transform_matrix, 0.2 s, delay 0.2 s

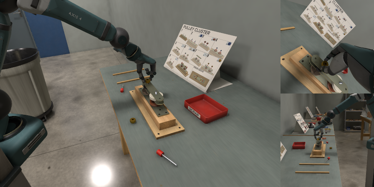R 412 -457 133, 0 0 -100, 59 -81 1, 10, tips 15 29 124, 17 64 126, 7 45 69. Base. Camera -323 -593 505, 84 20 -51, 19 -98 -7
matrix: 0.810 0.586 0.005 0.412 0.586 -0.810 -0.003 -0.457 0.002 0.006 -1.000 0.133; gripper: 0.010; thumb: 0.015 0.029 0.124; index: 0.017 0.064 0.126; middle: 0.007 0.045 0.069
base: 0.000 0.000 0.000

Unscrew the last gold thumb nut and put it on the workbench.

matrix: 0.811 0.586 0.003 0.412 0.586 -0.811 -0.004 -0.457 0.001 0.005 -1.000 0.133; gripper: 0.000; thumb: 0.008 0.044 0.122; index: 0.024 0.050 0.122
